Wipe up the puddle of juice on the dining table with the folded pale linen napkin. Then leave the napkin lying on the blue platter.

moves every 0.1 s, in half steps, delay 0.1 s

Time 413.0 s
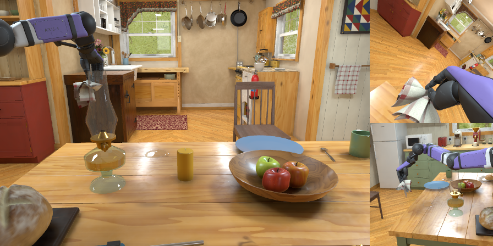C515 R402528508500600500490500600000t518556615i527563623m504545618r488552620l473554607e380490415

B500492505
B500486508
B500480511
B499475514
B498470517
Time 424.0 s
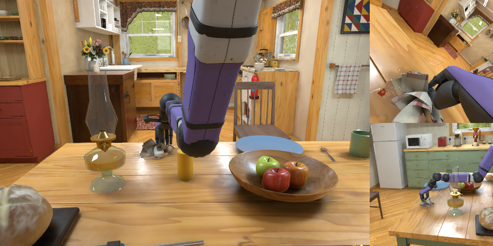C515 R473595497500600500469500595000t517557614i527563623m505545618r488551620l473554607e507549392

hold
hold
R500476500
R501450502
R504434505
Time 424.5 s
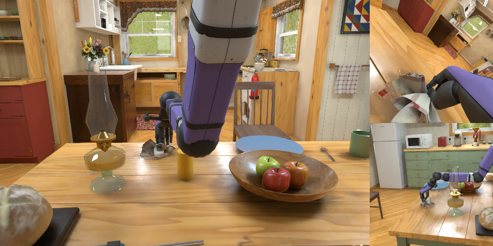C515 R473590497500600500469500595000t517557614i527563623m505545618r488551620l473554607e507549392

R503434500
R502448489
R500474477
R499514466
R498546461
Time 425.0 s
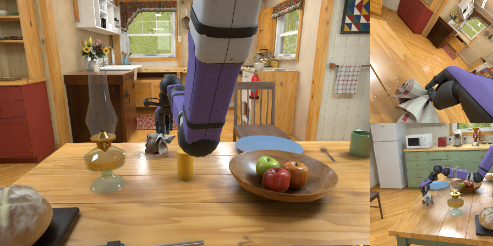C515 R474581493500600500469499595000t517557614i527563623m505545618r488551620l473554607e508550390

R496558455
R495556454
R490548450
R481540452
R460524470
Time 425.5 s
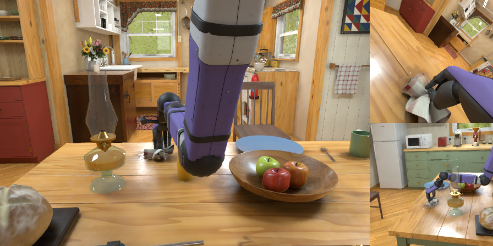C515 R472594482500600500469500595000t517557614i527563623m505545618r488551620l473554607e508555379

R443510490
R438504514
R448504531
R482504546
R518504551
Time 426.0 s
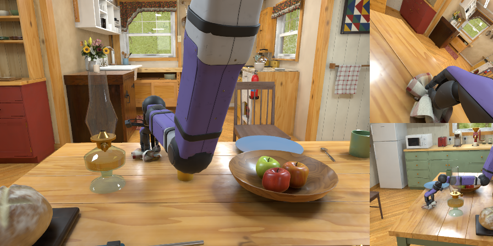C515 R459595484500600500469500595000t517557614i527563623m505544618r488551620l473554607e503554380

R548504547
R559504536
R567504522
R570504510
R570504493
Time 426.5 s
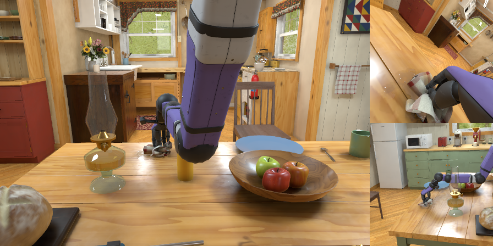C515 R472595493500600501469499595000t517557614i527563623m505544618r488551620l473554607e506551388

R558504474
R523506458
R486506448
R456504451
R442504463
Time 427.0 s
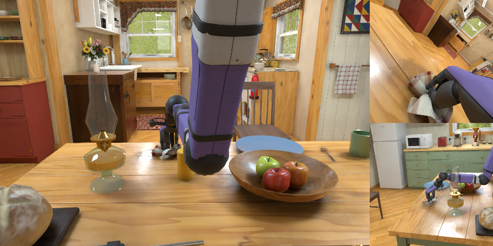C515 R477595483499600501469499595000t517558614i527563623m505544618r488551620l473554607e510555378

R435504477
R431504485
R430504497
R436502511
R460502533
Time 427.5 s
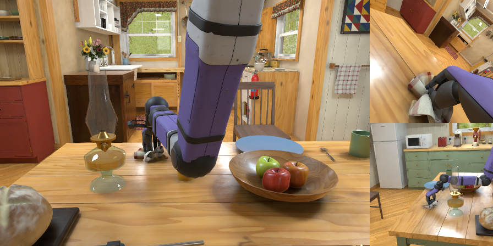C515 R461596481500600501469499595000t517558614i527563623m505544618r488551620l473554607e504555378

R492504549
R527502552
R550502543
R562502533
R568504524
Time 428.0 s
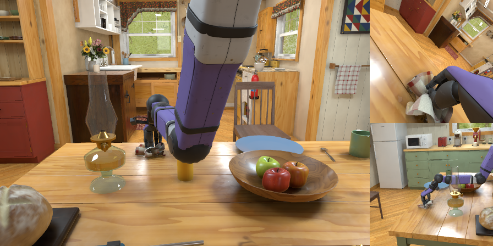C515 R464595492500600500469500595000t517558614i527563623m505544618r488551620l473554607e502551387

R571504514
R570504503
R560504483
R540504463
R500504453
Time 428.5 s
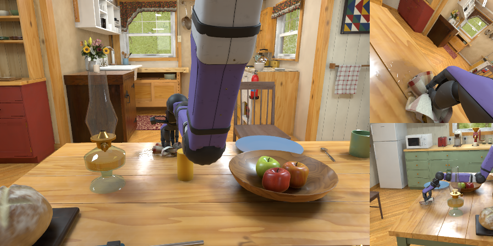C515 R481595491500600501469499595000t517558614i527563623m505544618r488551620l473554607e511553385

R466504455
R444502462
R437504470
R434504479
R440502487
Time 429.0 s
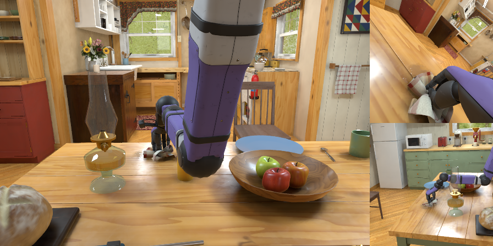C515 R468596482500600501469499595000t517558614i527563623m505544618r488551620l473554607e506555378

R462502493
hold
hold
hold
R474504502
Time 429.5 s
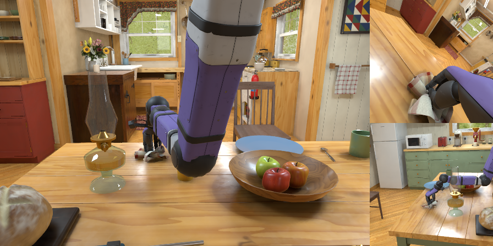C515 R463595481500600501469499595000t517558614i527563623m505544618r488551620l473554607e504555378

R453504510
R452504529
R476504545
R510502550
R539504548
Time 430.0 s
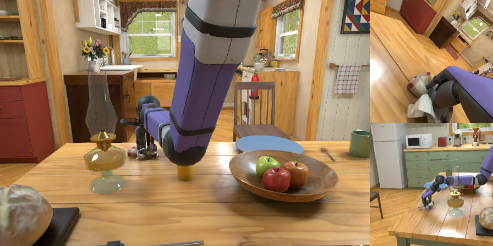C515 R456596489500600500469500595000t517558614i527562623m505544618r488551620l473554607e500550387

R558504541
R565502533
R570504523
R572504516
R571504504
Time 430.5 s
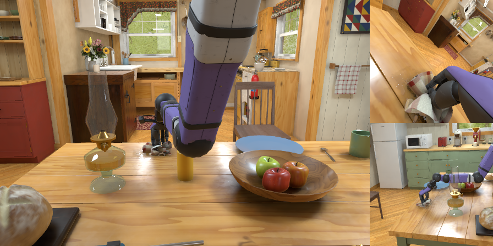C515 R471596497500600501469499595000t517558614i527562623m505544618r488551620l473554607e505549391

R564504492
R533504470
R496504455
R462504453
R445504464
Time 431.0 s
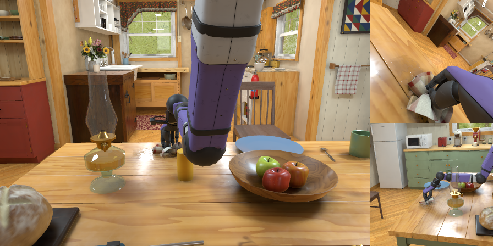C515 R477596490499600501469499595000t517558614i527562623m505544618r488551620l473554607e509553384

R435504474
R432504479
R430504487
R430504497
R439502516
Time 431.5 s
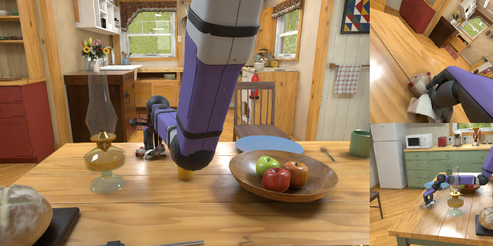C515 R461596486500600501469499595000t517558614i527562623m505544618r488551620l473554607e504553382

R454502532
R491504544
R527504550
R555504544
R564502535
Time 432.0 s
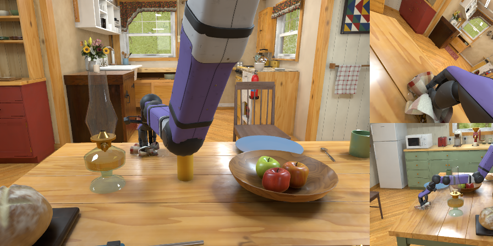C515 R459596496500600500469500595000t517558614i527562623m505544618r488551620l473554607e500547393

R566504525
R570504520
R574504512
R570504500
R546504478
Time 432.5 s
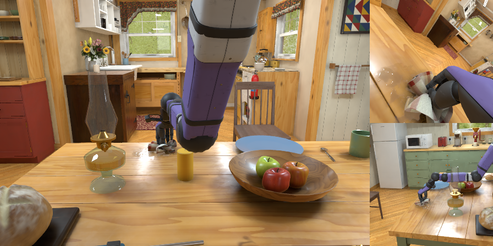C515 R477596501500600501469499595000t517558614i527562623m505544618r488551620l473554607e508548394

R517504460
R481504454
R454504462
R437504470
R432504473
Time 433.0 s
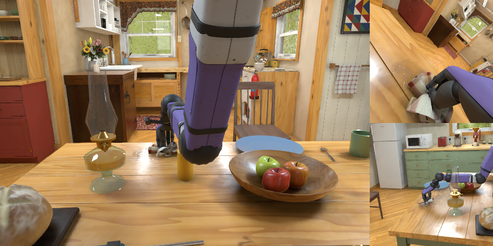C515 R473596492499600501469499595000t517558614i527562623m505544618r488551620l473554607e508551387

R430504480
R430504487
R432502499
R437502510
R467502532
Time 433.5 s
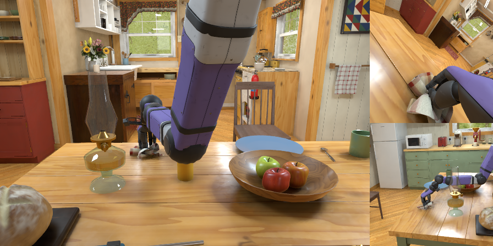C515 R454596489500600500469500595000t517558614i527562623m505544618r488551620l473554607e498549388

R505502546
R539502548
R554504539
R564504529
R568502524
